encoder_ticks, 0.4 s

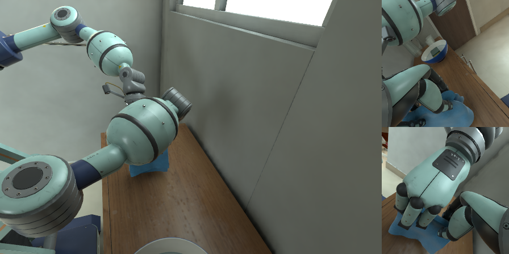R joints 86 31 -77 71 112 -76 -52, 612 -105 139, 0 0 -100, 0 100 0, 11, tips 15 30 125, 22 56 127, 4 55 126, -13 48 122. L joints 116 5 -124 79 -28 39 132, 531 -113 137, -1 1 -100, 0 100 1, 12, tips 14 -30 126, 22 -57 126, 4 -58 125, -13 -52 122. Torso joints 315. Camera 473 -627 548, 37 76 -53, 92 -37 11
3031,2403,1176,2859,3317,1188,1451,11,15,30,125,22,56,127,4,55,126,-13,48,122,3372,2106,641,2951,1734,2489,3547,12,14,-30,126,22,-57,126,4,-58,125,-13,-52,122,315

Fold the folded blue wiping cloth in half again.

3031,2404,1176,2859,3316,1189,1452,0,15,36,124,21,51,125,4,54,125,-13,47,122,3372,2107,641,2952,1734,2487,3548,1,16,-36,124,21,-53,125,4,-56,125,-12,-51,121,315
